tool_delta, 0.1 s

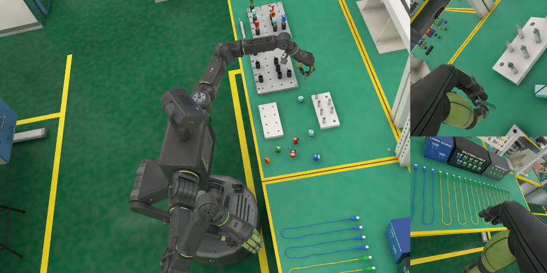R -127 1418 495, 0 100 0, 88 0 -48, 96, tips 15 -12 123, 21 106 124, 4 106 125, -13 107 122, -28 104 102. L 195 1641 1384, 0 100 0, -96 0 29, 6, tips 15 -36 124, 24 -58 126, 6 -56 125, -10 -41 60, -22 -41 54. Camera 1750, -16 83 54, 98 19 0

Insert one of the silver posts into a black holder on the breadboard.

R500500500 L477542493500500500494t501496499i499503499m500502500r500500500l500500500
